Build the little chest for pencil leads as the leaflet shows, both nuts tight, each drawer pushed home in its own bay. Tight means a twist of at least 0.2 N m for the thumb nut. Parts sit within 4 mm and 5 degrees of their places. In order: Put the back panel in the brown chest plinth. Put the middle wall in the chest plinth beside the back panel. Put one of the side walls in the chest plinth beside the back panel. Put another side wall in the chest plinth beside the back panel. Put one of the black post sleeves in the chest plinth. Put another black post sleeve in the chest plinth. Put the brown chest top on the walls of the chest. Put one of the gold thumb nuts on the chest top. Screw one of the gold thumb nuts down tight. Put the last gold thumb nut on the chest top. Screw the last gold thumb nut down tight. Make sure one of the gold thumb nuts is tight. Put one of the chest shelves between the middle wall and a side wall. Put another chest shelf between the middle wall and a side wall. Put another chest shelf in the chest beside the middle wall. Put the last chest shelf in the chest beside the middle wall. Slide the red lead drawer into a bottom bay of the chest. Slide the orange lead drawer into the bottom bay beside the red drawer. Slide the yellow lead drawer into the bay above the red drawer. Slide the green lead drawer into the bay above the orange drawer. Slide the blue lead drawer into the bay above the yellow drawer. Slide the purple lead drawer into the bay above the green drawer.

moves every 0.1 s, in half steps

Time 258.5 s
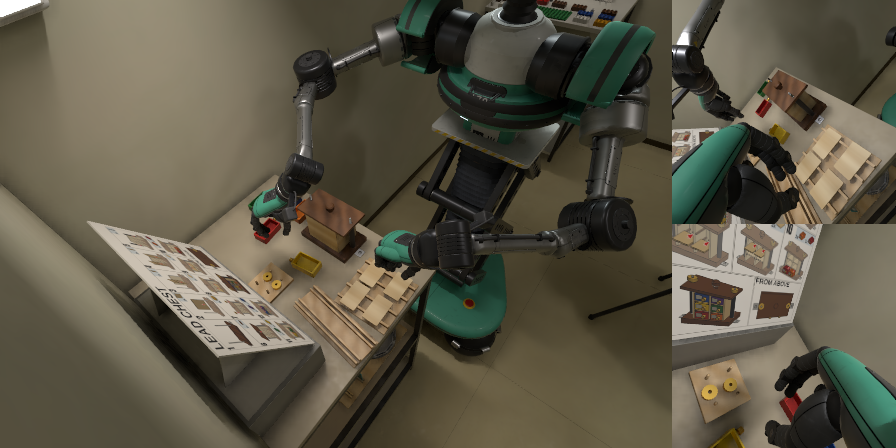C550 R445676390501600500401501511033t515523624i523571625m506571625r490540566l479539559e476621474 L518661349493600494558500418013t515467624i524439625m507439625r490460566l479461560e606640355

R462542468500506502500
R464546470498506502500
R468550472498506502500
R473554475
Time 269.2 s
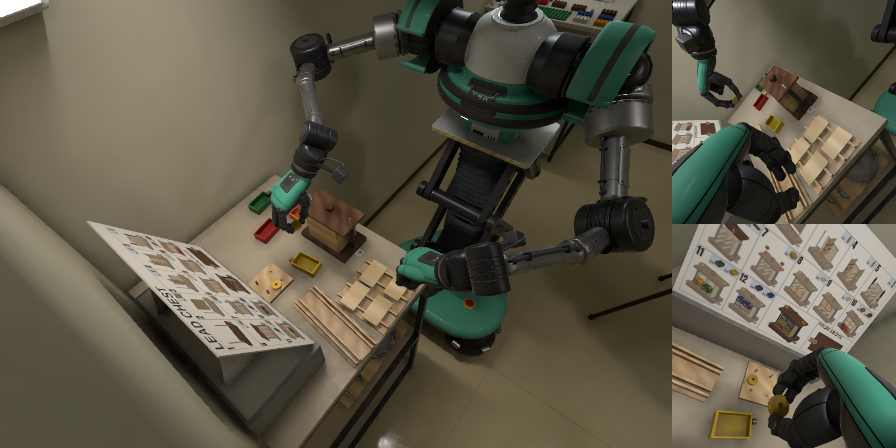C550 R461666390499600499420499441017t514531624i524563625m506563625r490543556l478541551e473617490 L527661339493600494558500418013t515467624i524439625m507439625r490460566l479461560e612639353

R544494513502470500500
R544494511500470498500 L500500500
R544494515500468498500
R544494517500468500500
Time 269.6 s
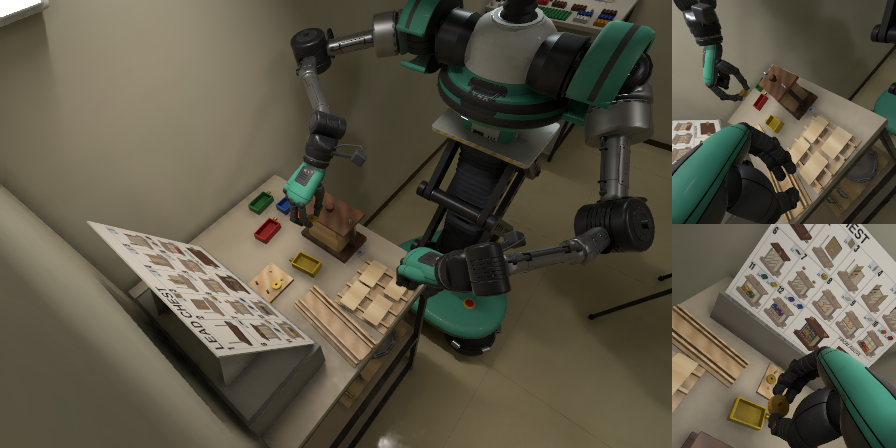C550 R471665393500600500436499423017t514531624i524563625m506563625r490543556l478541551e473616496 L527661339493600494558500418013t515467624i524439625m507439625r490460566l479461560e612639353

R544494515500470500500
R544496515500470498500
R544498515500468498500
R544502517500470500500
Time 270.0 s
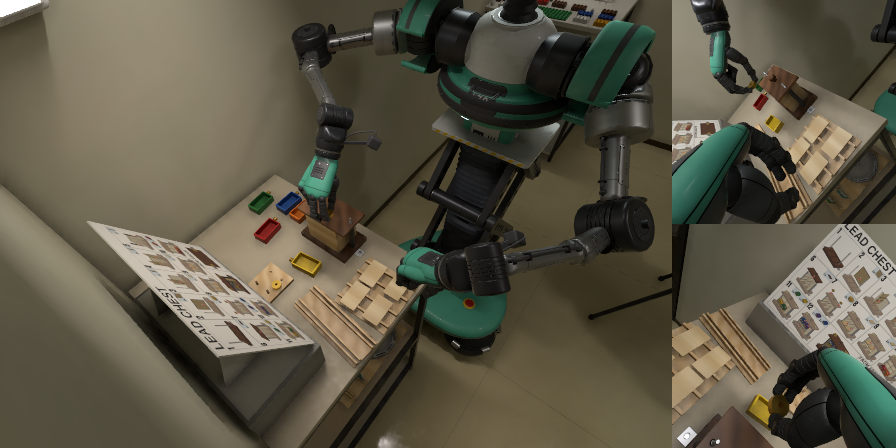C550 R481664396500600499455499410017t514531624i524563625m506563625r490543556l478541551e473615501 L527661339493600494558500418013t515467624i524439625m507439625r490460566l479461560e612639353

R545512519502470500500
R545524519502470498500
R540528517500474498500
R534526516500480500500
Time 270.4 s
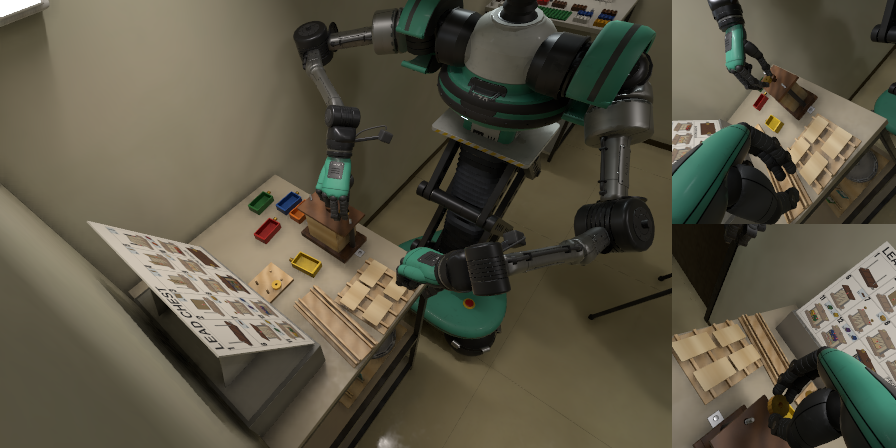C550 R490669400500600500475500403017t514531624i524563625m506563625r490543556l478541551e474616506 L527661339493600494558500418013t515467624i524439625m507439625r490460566l479461560e612639353

R526522513500484500500
R517518510500488498500
R511510505t502513496
hold
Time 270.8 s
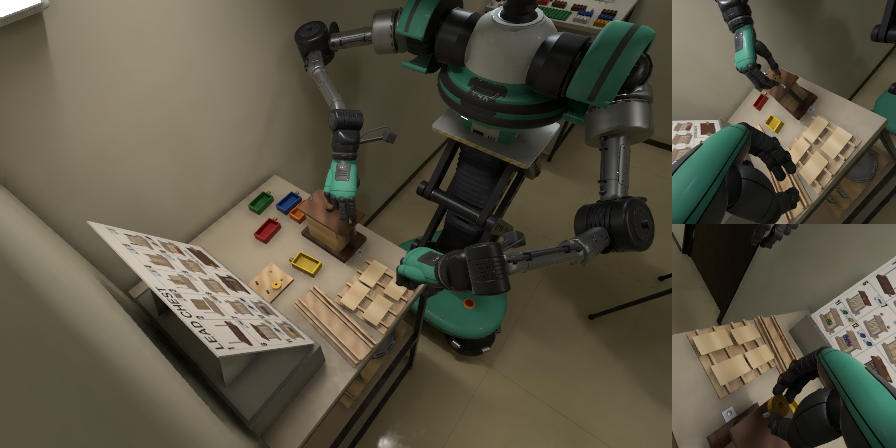C550 R493673402501600500481500402017t515531624i524563625m506563625r490543556l478541551e475617507 L527661339493600494558500418013t515467624i524439625m507439625r490460566l479461560e612639353

hold
R500498500t501509498i499495499m500496499
hold
hold
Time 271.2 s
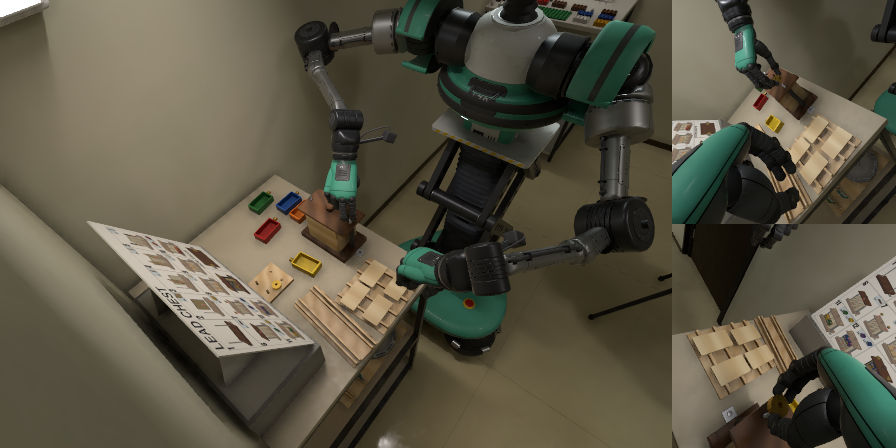C550 R493672401501600500481500402018t515530624i524564625m506563625r490543556l478541551e475617507 L527661339493600494558500418013t515467624i524439625m507439625r490460566l479461560e612639353

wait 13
R500500502500500502500
R498502502498500502500
R496504502
R497506504498500500500
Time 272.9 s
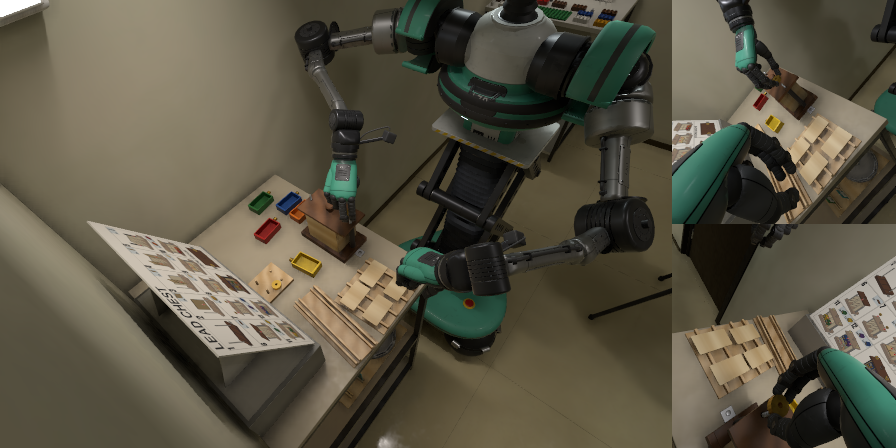C550 R493673402500600499481499402018t515530624i523564625m506563625r490543556l478541551e475617508 L527661339493600494558500418013t515467624i524439625m507439625r490460566l479461560e612639353

R497508504498500502500
R496508502
R498506502
R500506502
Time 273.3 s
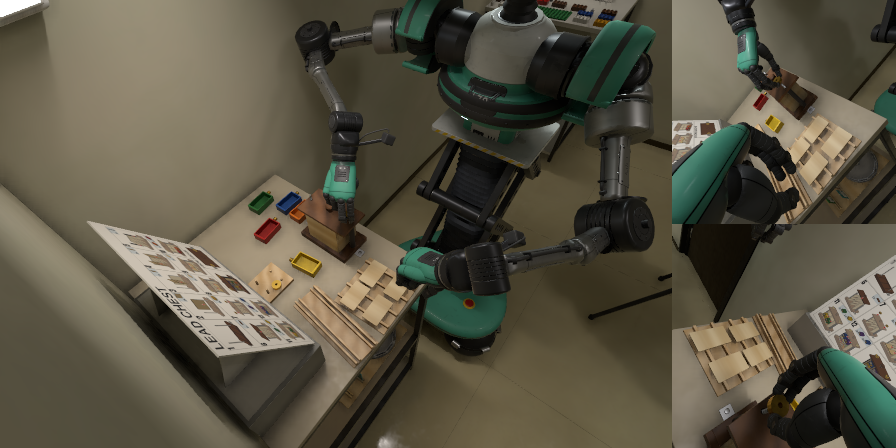C550 R492675402499600498481498402018t515530624i523564625m506563625r490543556l478541551e475618509 L527661339493600494558500418013t515467624i524439625m507439625r490460566l479461560e612639353

R500504500
R500502500
hold
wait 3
Rt500509497
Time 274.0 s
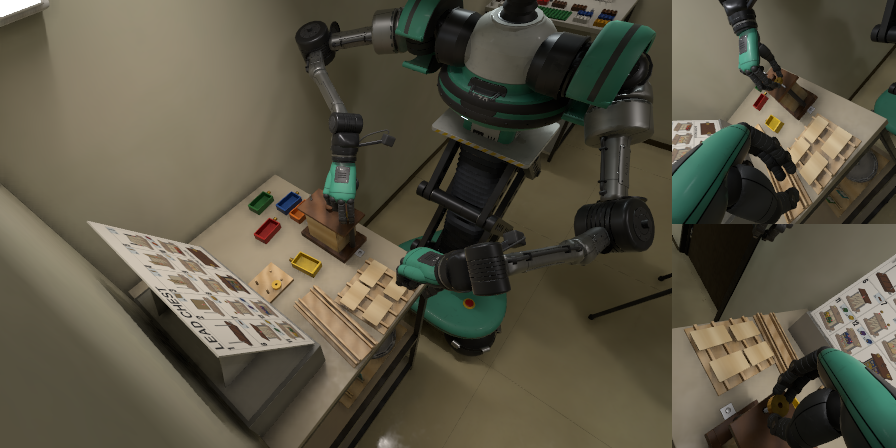C550 R492676402499600498481498402018t515530624i523564625m506563625r490543556l478541551e475618509 L527661339493600494558500418013t515467624i524439625m507439625r490460566l479461560e612639353

hold
hold
hold
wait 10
R500500500
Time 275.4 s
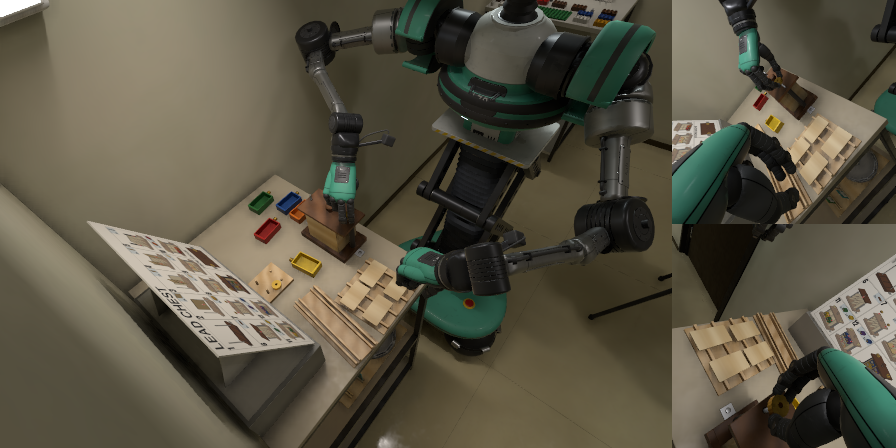C550 R492675402499600498481498402018t514530624i523564625m506563625r490543556l478541551e475618509 L527661339493600494558500418013t515467624i524439625m507439625r490460566l479461560e612639353

R500502498
hold
R500504500
hold
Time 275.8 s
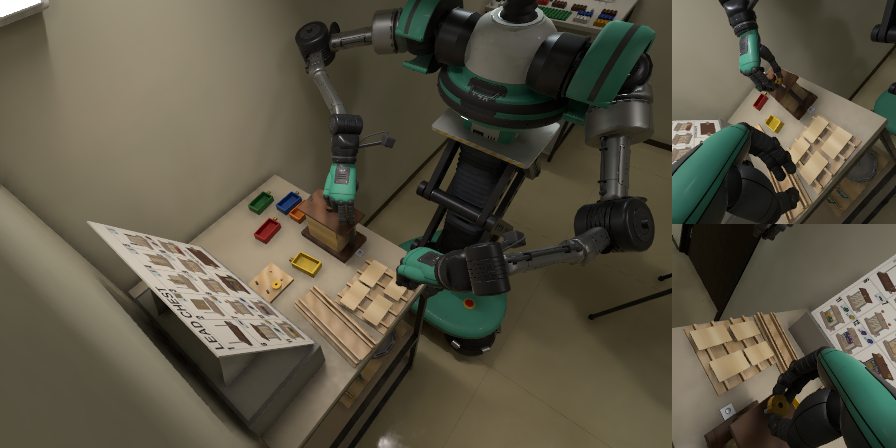C550 R492676402499600498482498402018t514530624i523564625m506563625r490543556l478541551e475618509 L527661339493600494558500418013t515467624i524439625m507439625r490460566l479461560e612639353

R500502500
R500502500
R500504500
hold
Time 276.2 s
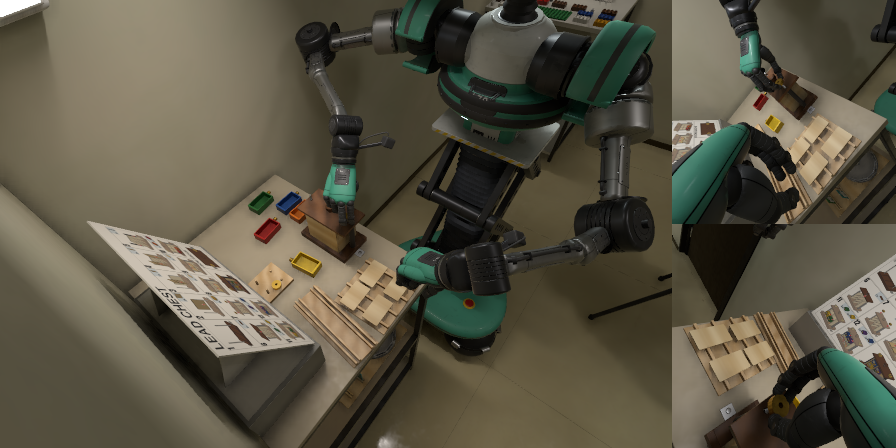C550 R492677402499600498482498402018t514530624i523563625m506563625r490543556l478541551e475619509 L527661339493600494558500418013t515467624i524439625m507439625r490460566l479461560e612639353

hold
hold
hold
hold
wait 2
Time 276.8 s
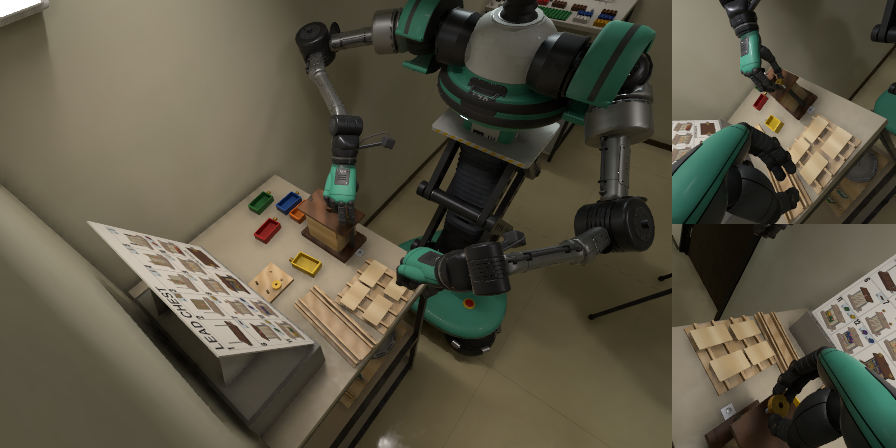C550 R492677402499600498481498402018t514530624i523563625m506563625r490543556l478541551e475619509 L527661339493600494558500418013t515467624i524439625m507439625r490460566l479461560e612639353

hold
hold
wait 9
R500500502500506500500
R502500502498512500500
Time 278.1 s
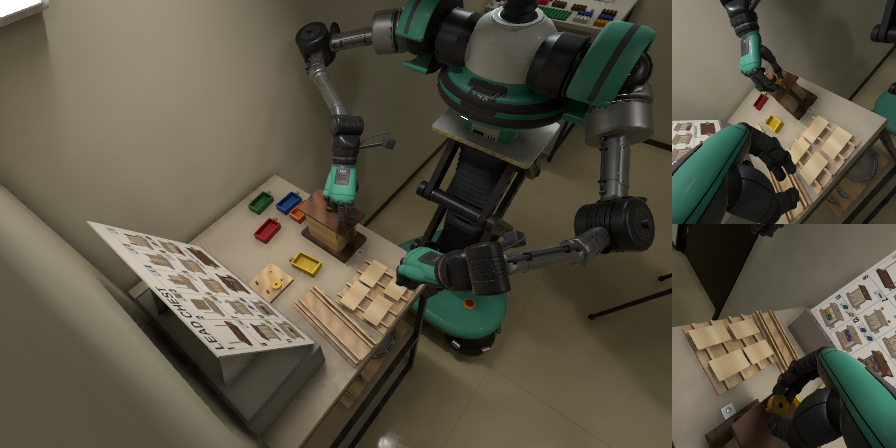C550 R492677402499600498478498402018t514530624i523563625m506563625r490543556l478541551e475619509 L527661339493600494558500418013t515467624i524439625m507439625r490460566l479461560e612639353

R502500500498514500500
R500498500500518500500
R500498500500524500500
R502498500500530500500
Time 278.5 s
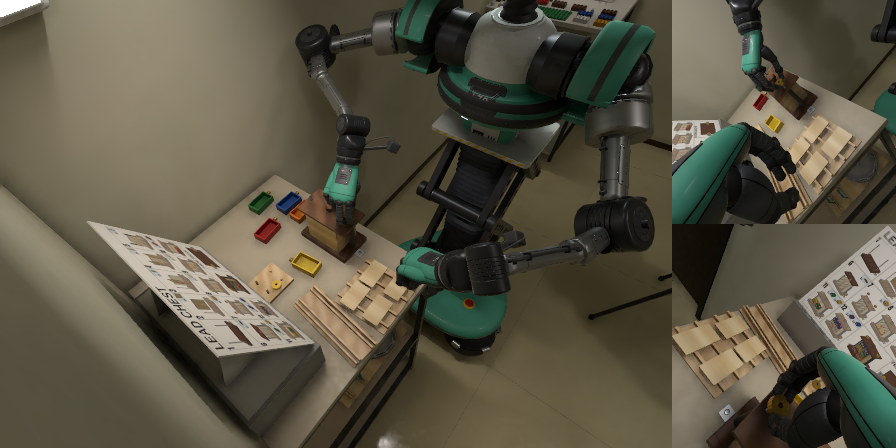C550 R492677402499600498463498407018t514530624i523563625m506563625r490543556l478541551e475620508 L527661339493600494558500418013t515467624i524439625m507439625r490460566l479461560e612639353

R500498500500532500500
R500500500500532500500
R500502500500534500500
R502500500500534500500
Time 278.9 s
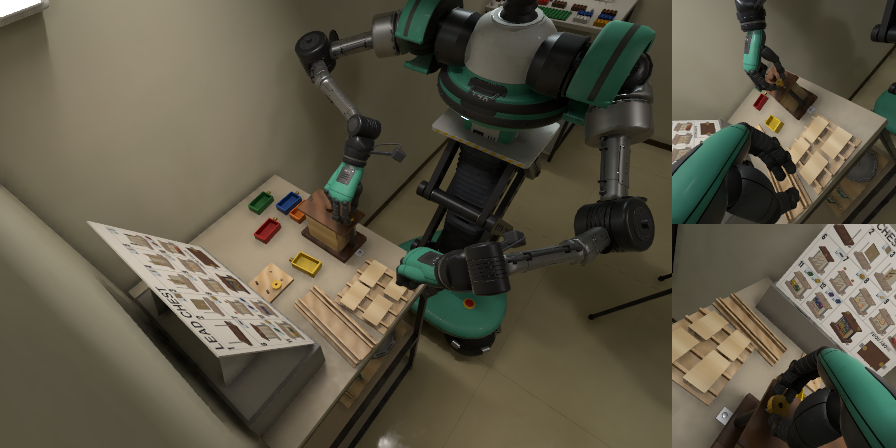C550 R492677402499600498441498419018t514530624i523563625m506563625r490543556l478541551e475622503 L527661339493600494558500418013t515467624i524439625m507439625r490460566l479461560e612639353

R502500500500532500500t501508498i499494498m500495498
R502500500500532500500
R500500500500534500500
R500500500502534500500e498506464
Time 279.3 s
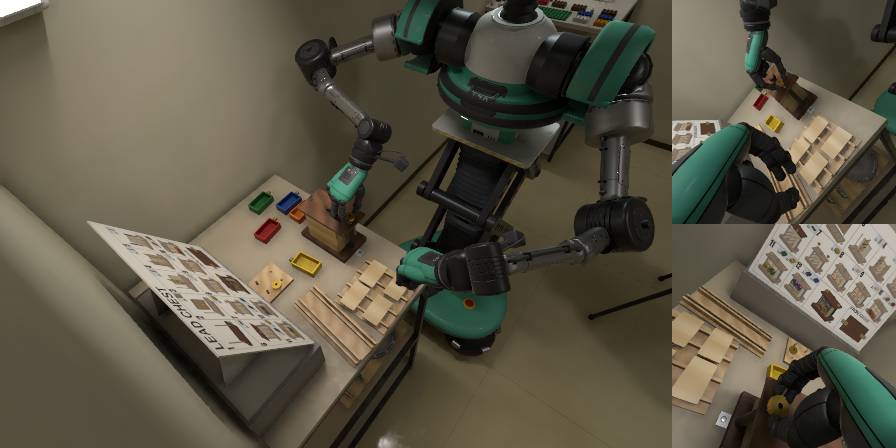C550 R492677402499600498423498437018t514530624i523563625m506562625r490543556l478541551e475625497 L527661339493600494558500418013t515467624i524439625m507439625r490460566l479461560e612639353

R500500500502532500500
R502500498500532500500t502511498
R502498498500532500500t501509498
R502500500500530500500i499495499
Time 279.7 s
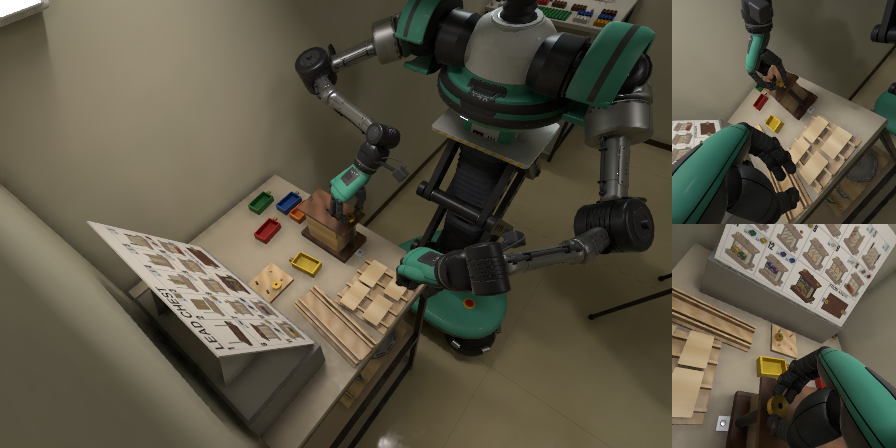C550 R492677402499600498410498457018t515530624i523563625m506562625r490543556l478541551e475627490 L527661339493600494558500418013t515467624i524439625m507439625r490460566l479461560e612639353

R500500500500524500500t501510497
R500498500500516500500t501509498
R500498500502508502500
hold
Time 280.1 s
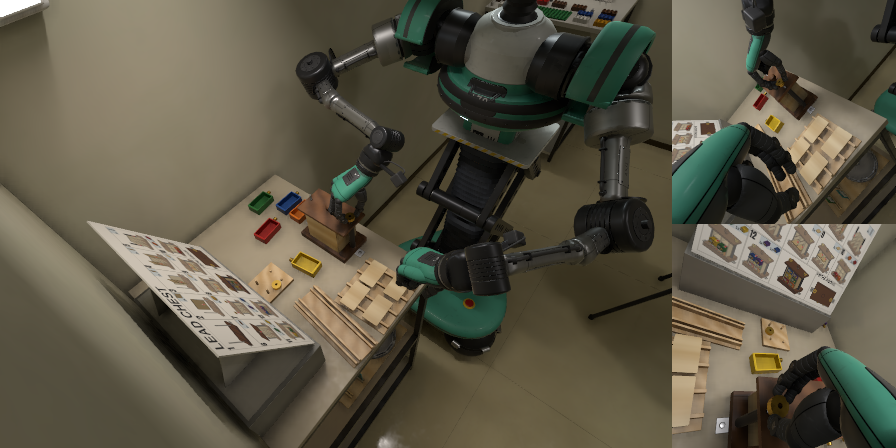C550 R492677402498600499406498467018t515529624i523563625m506562625r490543556l478541551e476628486 L527661339493600494558500418013t515467624i524439625m507439625r490460566l479461560e612639353

R500500500500500500500
hold
R500498500
hold
hold
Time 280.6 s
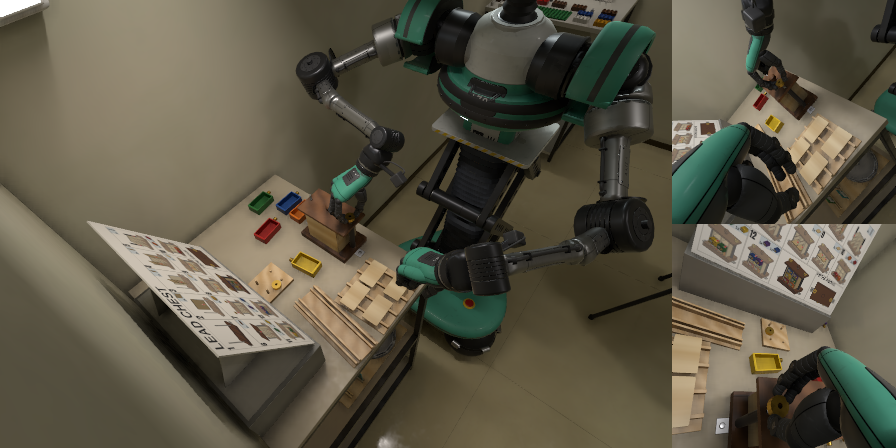C550 R492677402498600499406498467018t515529624i523563625m506562625r490543556l478541551e476628486 L527661339493600494558500418013t515467624i524439625m507439625r490460566l479461560e612639353

hold
hold
hold
hold
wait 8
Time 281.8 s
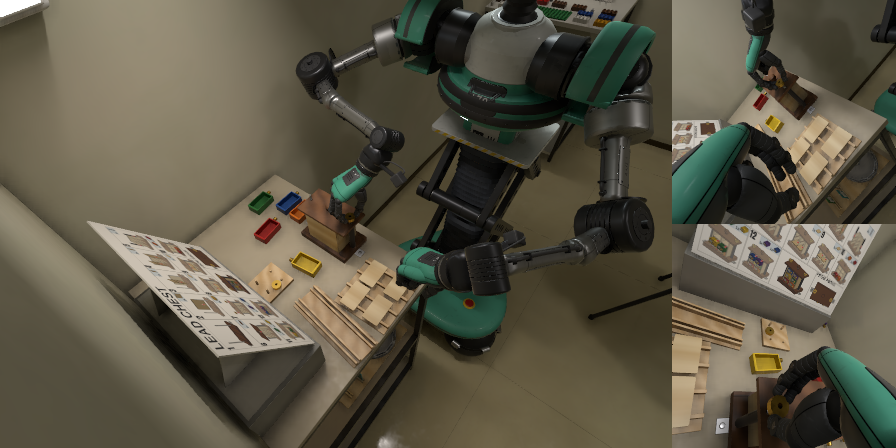C550 R492677402498600499406498467018t515529624i523563625m506562625r490543556l478541551e476628486 L527661339493600494558500418013t515467624i524439625m507439625r490460566l479461560e612639353

R500500500500508500500e499492492
R500500500500518500500e498484480
R502498500500526500500e496478470
R502500500500532500500e498474462
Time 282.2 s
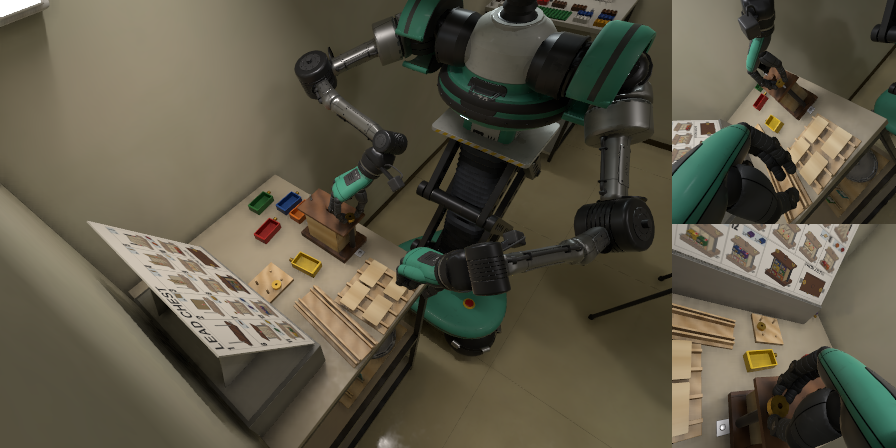C550 R492677402498600499402498481018t515529624i523563625m506562625r490543556l478541551e475626482 L527661339493600494558500418013t515467624i524439625m507439625r490460566l479461560e612639353

R500500500500536500500t501510497e499472460
R500498500500538498500t501512497i499494498e501472460
R500498500500538498500t501513497i499493498m500495498e503472459
R500500500500538500500e505470461
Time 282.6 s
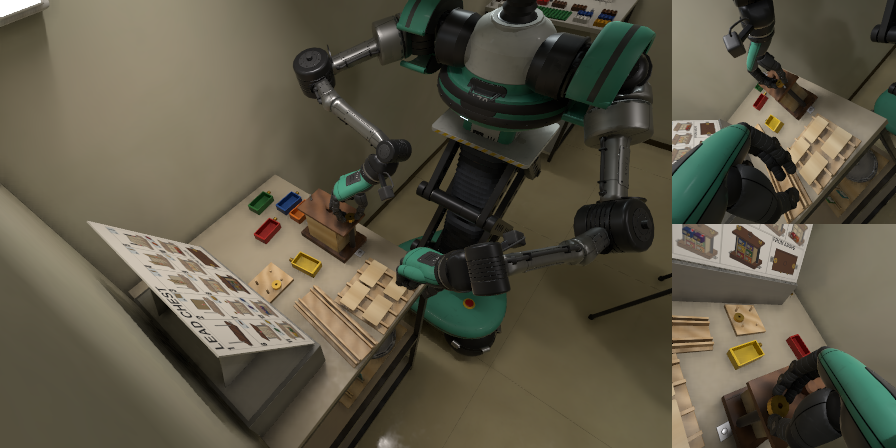C550 R492677402498600499401499510017t515530624i523563625m506562625r490543556l478541551e476620474 L527661339493600494558500418013t515467624i524439625m507439625r490460566l479461560e612639353

R500500500502538500500m500494498e506470463
R500498500502536500500t501513496e506470465
R500500502500536500500e508470467
R500498500500536500500e508468469
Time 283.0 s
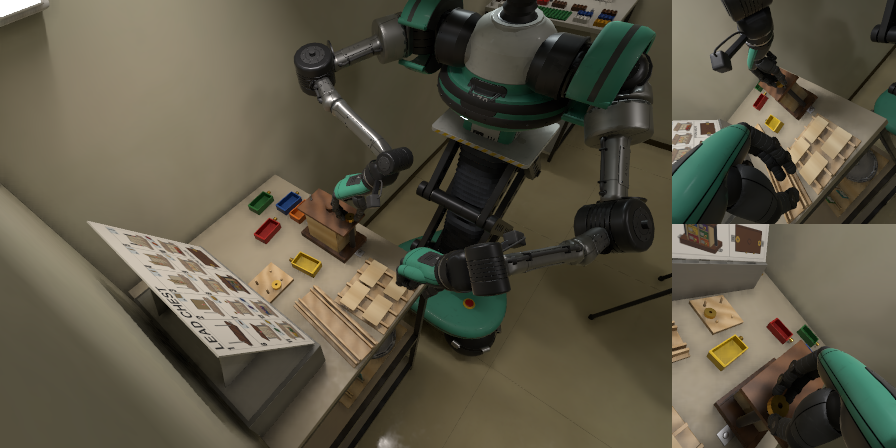C550 R492678402498600499407498537017t515530624i524563625m506562625r490543556l478541551e477613466 L527661339493600494558500418013t515467624i524439625m507439625r490460566l479461560e612639353

R500498500500538498500t501511497m500495498e510468469
R502500500500538498500t501510497i499494498e511470471
R500496500500536500500t501511497i499493498e513468472
R500498500500536500500t501513496i498492497e513468474
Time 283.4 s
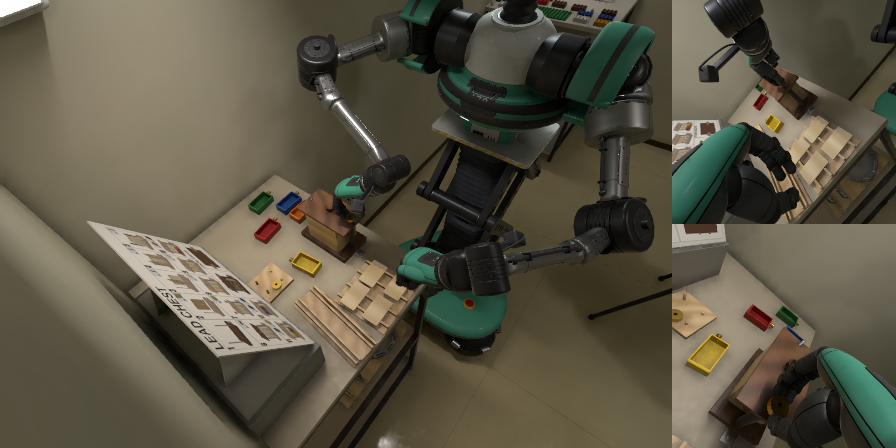C550 R492677402498600500421499562017t515530624i524563625m506562625r490543556l478541551e479606460 L527661339493600494558500418013t515467624i524439625m507439625r490460566l479461560e612639352

R500498500500536498500e513468476
R500500500502536498500m500494498e514472478
R500498500500536500500i499493498e514476478
R500500500500534500500e512480482
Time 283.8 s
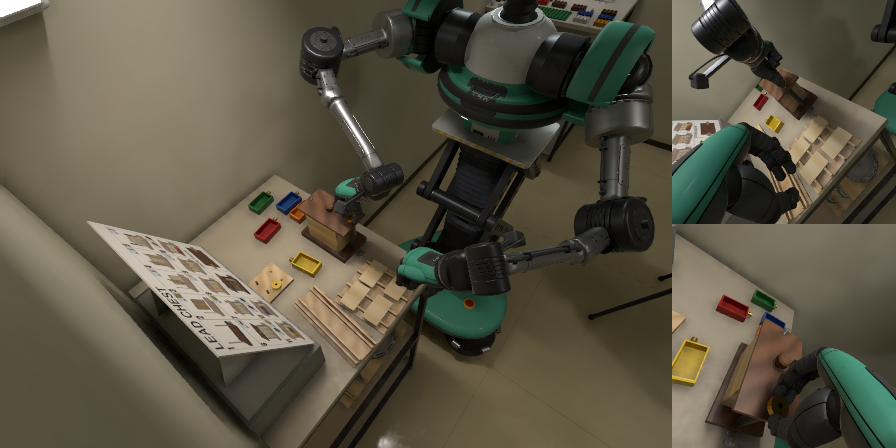C550 R493678402498600500441499581017t514530624i523563625m506562625r490543556l478541551e482600455 L527661339493600494558500418013t515467624i524439625m507439625r490460566l479461560e612639353

R500500500500526500500t501511497i499494498m500496498
R500496500500518500500t501509498e505490493
R500500502500510498500i499495498
hold
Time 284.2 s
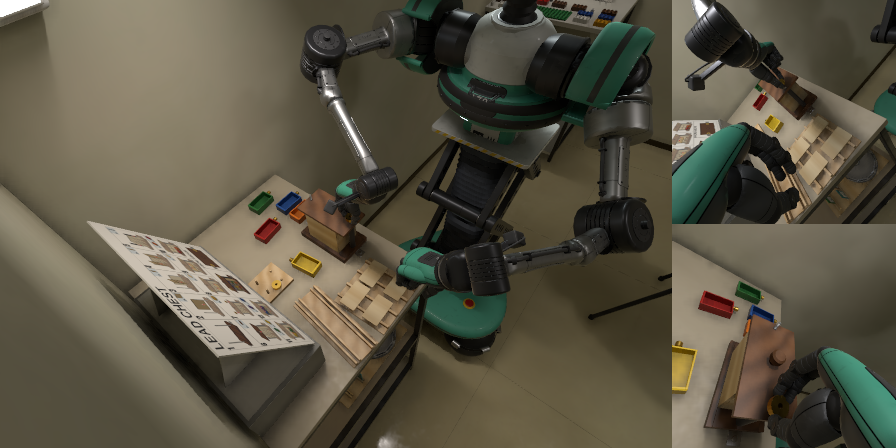C550 R492678402499600500451500587018t514529624i523563625m506562625r490543556l478541551e484598453 L527661339493600494558500418013t515467624i524439625m507439625r490460566l479461560e612639352

R500498500500500500500m500497499
hold
hold
hold
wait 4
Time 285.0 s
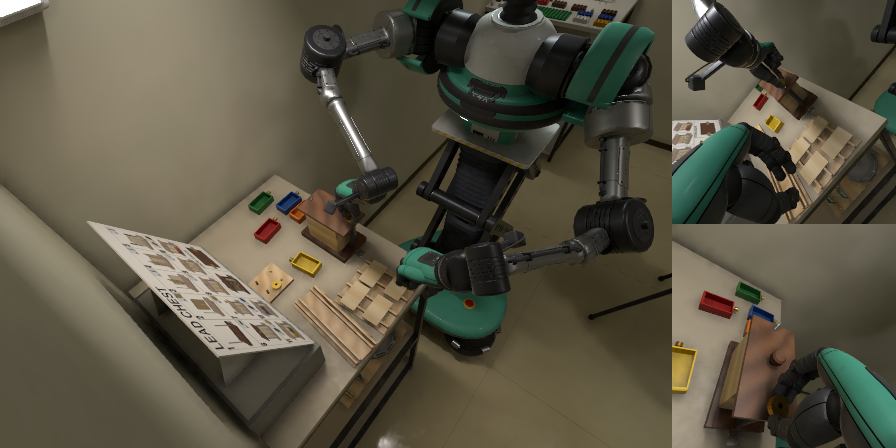C550 R492678402499600500451499587018t514530624i523563625m506562625r490543556l478541551e484598453 L527661339493600494558500418013t515467624i524439625m507439625r490460566l479461560e612639352

hold
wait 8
R500500500500514500500
R500500500500528500500
R500500500500544500500
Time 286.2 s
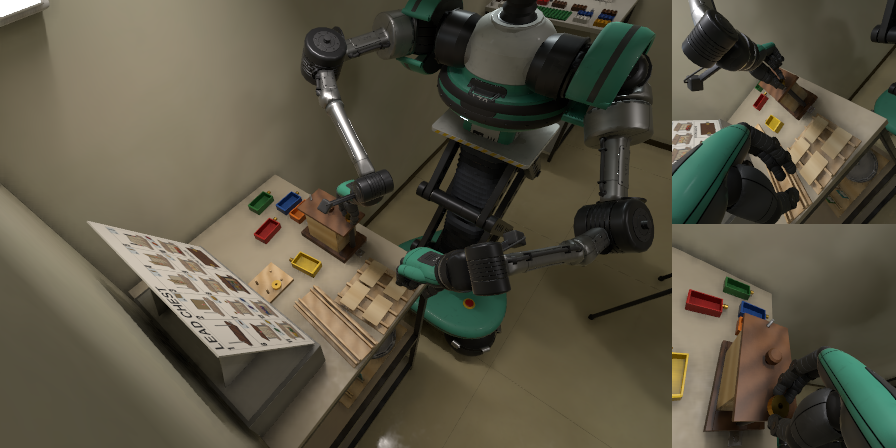C550 R493678402499600500464499593018t514530624i523563625m506562625r490543556l478541551e484599453 L527661339493600494558500418013t515467624i524439625m507439625r490460566l479461560e612639352

R500500500500556500500
R500500500500562498500
R500500500498562498500t501512497i499494499m500495498
R500500500498562500500t501513497
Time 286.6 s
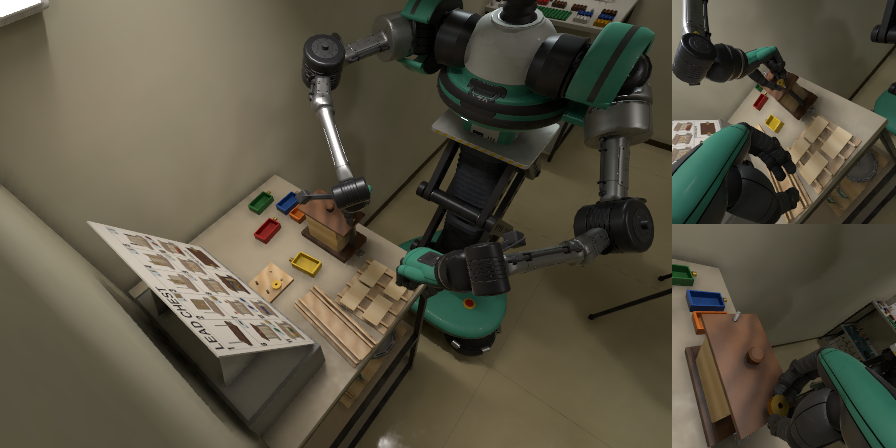C550 R492678402500600500510500600018t515530624i523564625m506563625r490543556l478541551e483603453 L527661339493600494558500418013t515467624i524439625m507439625r490460566l479461560e612639352

R500498500500562500500t501513496i499493498m500494498e493506511
R500498500500562498500
R500500500498562498500
R500498502498560498500t501511497m500495498
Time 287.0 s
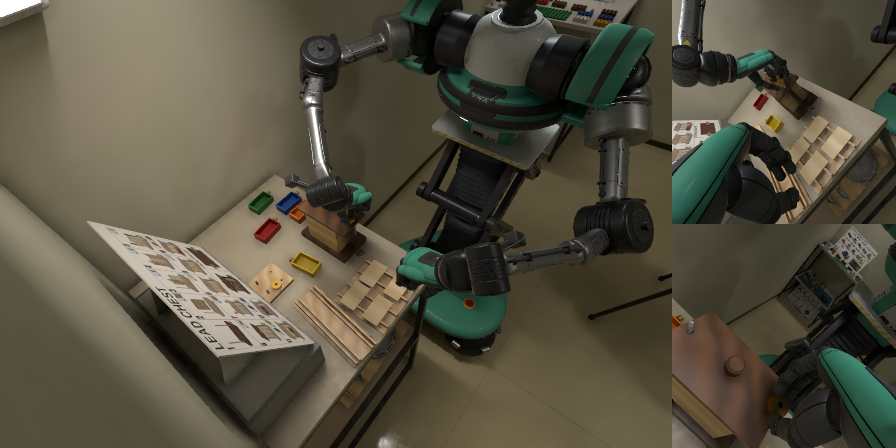C550 R492678402500600500554500584017t515531624i523564625m506563625r490543556l478541551e481605456 L527661339493600494558500418013t515467624i524439625m507439625r490460566l479461560e612639352

R500500502500556498500t501509498i499494498
R500500502500544500500t501508498m500496498
R498500500500532500500
R498498500500518500500t501509498i499495499
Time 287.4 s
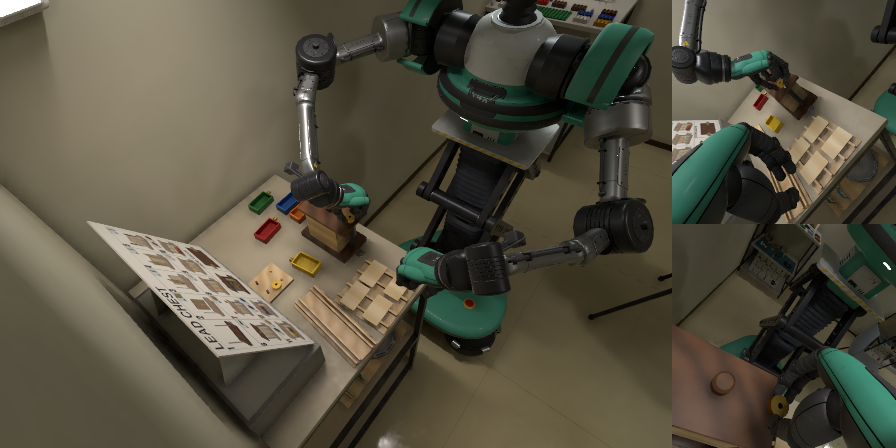C550 R492678402500600500577500564018t515530624i523563625m506562625r490543556l478541551e478606461 L527661339493600494558500418013t515467624i524439625m507439625r490460566l479461560e612639352

hold
hold
hold
hold
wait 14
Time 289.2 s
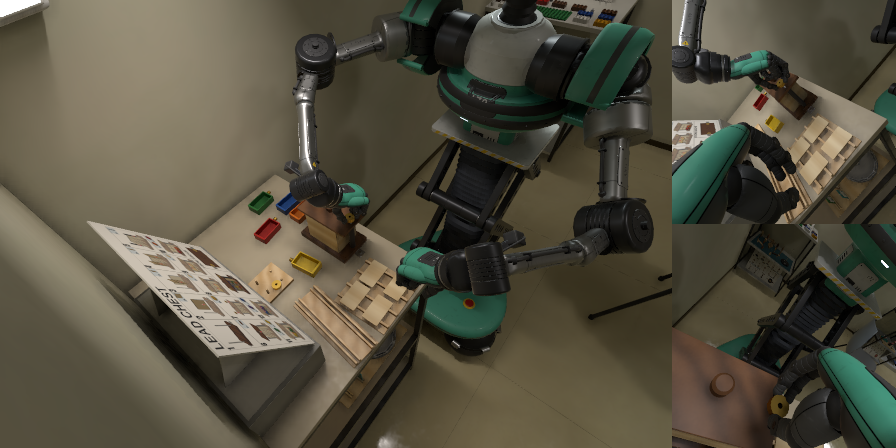C550 R492678402500600500578500563018t515530624i523563625m506562625r490543556l478541551e478606462 L527661339493600494558500418013t515467624i524439625m507439625r490460566l479461560e612639352

R500500500500512500500
R500500500500528500500
R500500502498544500500
R500500500498556500500
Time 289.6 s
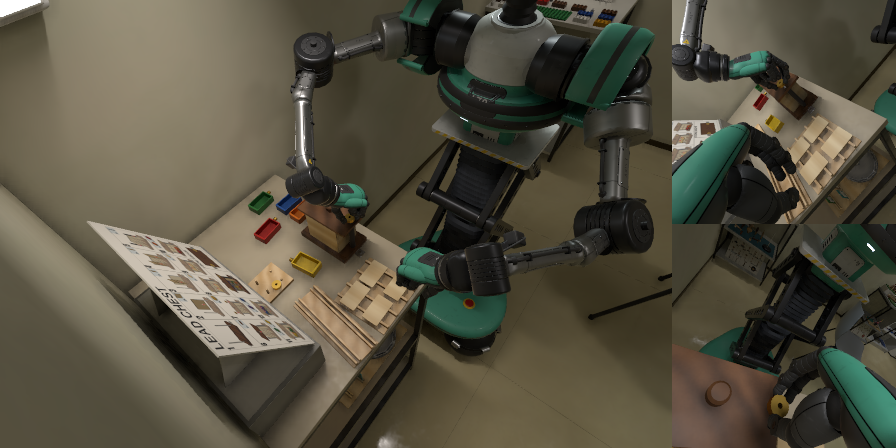C550 R492678402500600500588500547018t515530624i523563625m506562625r490543556l478541551e477607466 L527661339493600494558500418013t515467624i524439625m507439625r490460566l479461560e612639352

R500498500500562498500t500510497
R500498502500562498500t500512497i499493498e486494550
R500500502500562500500t500513496m500495498
R502500500498562500500t501513496i499492498
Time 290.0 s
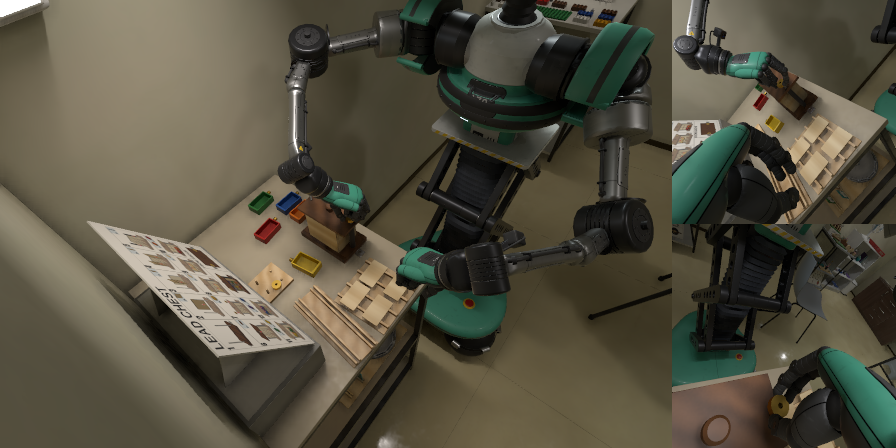C550 R492678402500600500600500502018t514530624i523563625m506563625r490543556l478541551e474606476 L527661339493600494558500418013t515467624i524439625m507439625r490460566l479461560e612639352

R502500502498562500500m500494498
R500498502500562500500t502511497i499493498m500495499
R500498500500560498500t501509498i499494498m500496499
R500498500498556498500t502511497m500495498
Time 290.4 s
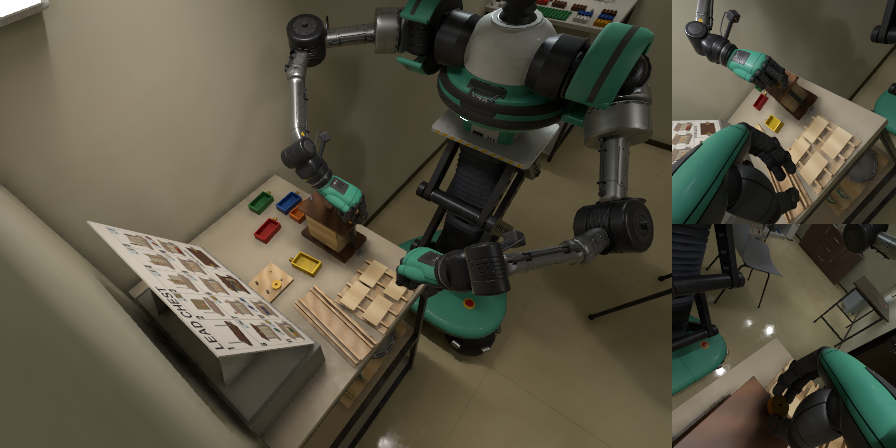C550 R492678402500600500590500457018t514530624i523563625m506563626r490543556l478541551e472605488 L527661339493600494558500418013t515467624i524439625m507439625r490460566l479461560e612639352

R500500500498544500500t502513497i499493498m500494498
R500500500498532500500t502514496
R502500500500518500500t501511497i499494498m500496498
Rt501509497i499495498
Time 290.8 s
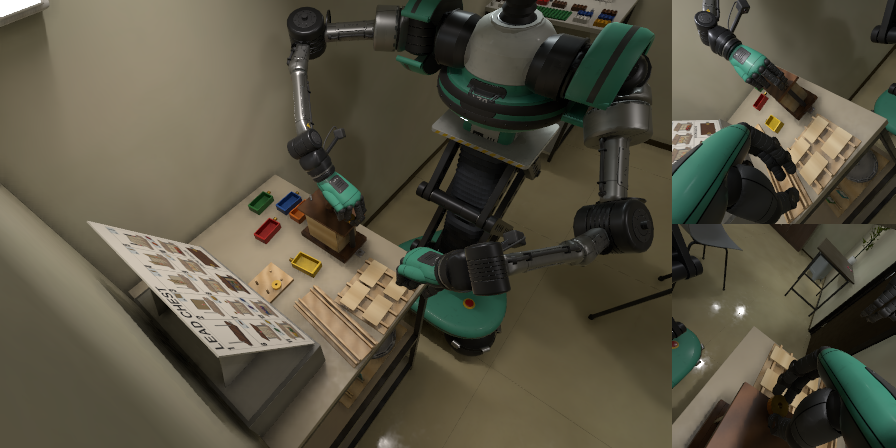C550 R492678402500600499576500435017t514530624i524563625m506562625r490543556l478541551e472604494 L527661339493600494558500418013t515467624i524439625m507439625r490460566l479461560e612639352

R500498500
Rt501509498m500497499
hold
hold
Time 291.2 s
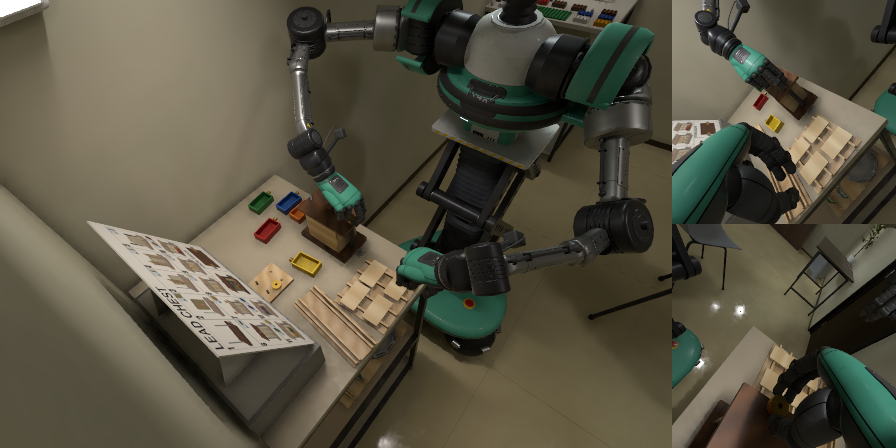C550 R492678402500600499576500435018t514530624i523563625m506563625r490543556l478541551e472604495 L527661339493600494558500418013t515467624i524439625m507439625r490460566l479461560e612639352

hold
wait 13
Rt501504499i500498499m500499499
Rt500499500i500501500m500501500
Ri500501500m500501500
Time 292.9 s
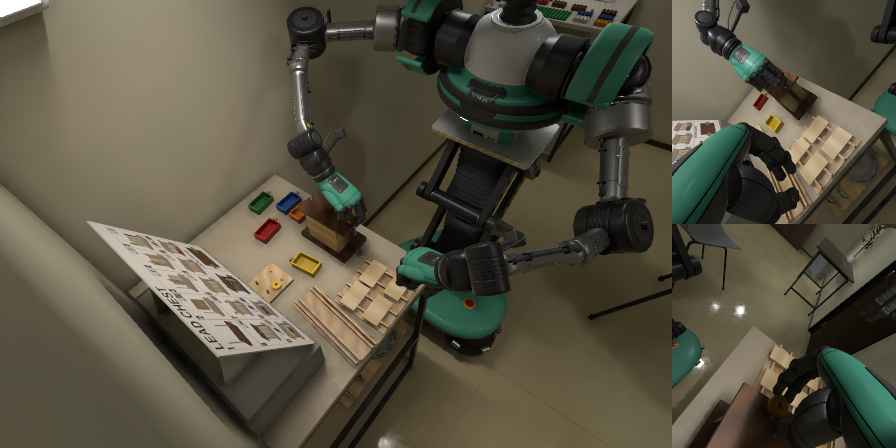C550 R492678402500600499576500435020t514529624i524564625m506564625r490543556l478541551e472604495 L527661339493600494558500418013t515467624i524439625m507439625r490460566l479461560e612639352

Rt500498500i500502500m500502500
Rt500498500i500502500m500502500
Rt500496500i500504500m500504500
Rt500494500i500506500m500507500r500498504l500500503
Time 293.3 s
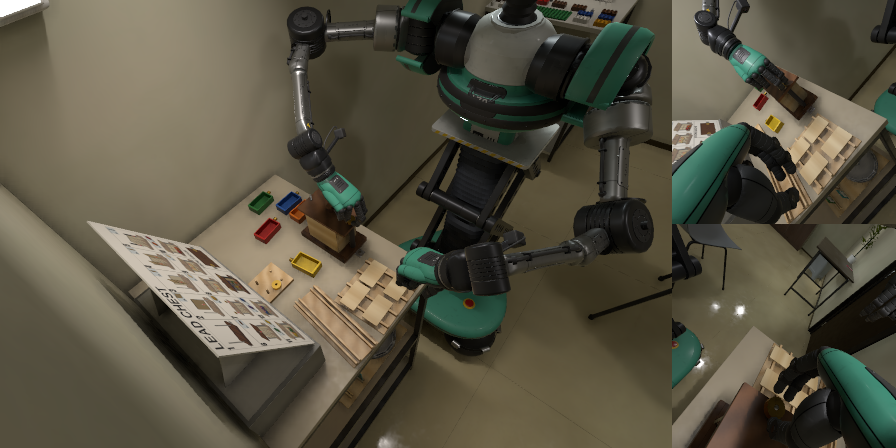C550 R492678402500600499576500435027t514526625i524568625m506567625r490543556l478541551e472604495 L527661339493600494558500418013t515467624i524439625m507439625r490460566l479461560e612639352

Rr500499503l500499503
Rt501497500r500498507l501498506
Ri500501501r500500504l500499504
Rr500500504l500500503
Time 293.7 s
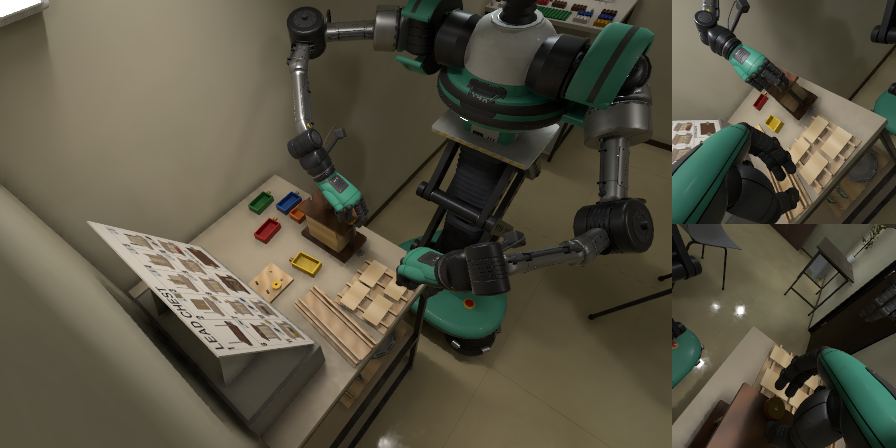C550 R492678402500600499576500435035t515522624i524572625m506572625r490541563l478540557e472604495 L527661339493600494558500418013t515467624i524439625m507439625r490460566l479461560e612639352

Rr500500502l500500502
R500500500500488500500r500500502
R500500500500470500500
R500500500500448500500r500499501l500500501e501504458
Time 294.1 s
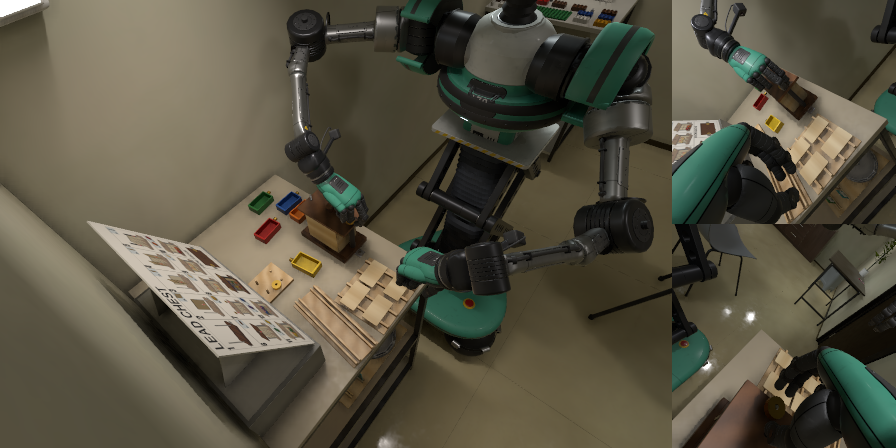C550 R492678402500600499585500448035t515522625i524572626m506572625r490541565l479540558e472604492 L527661339493600494558500418013t515467624i524439625m507439625r490460566l479461560e612639352

R502500500500430502500r500499501
R502500500500422502500r500499501
R502502500502418502500l501499501
R500498500502418502500
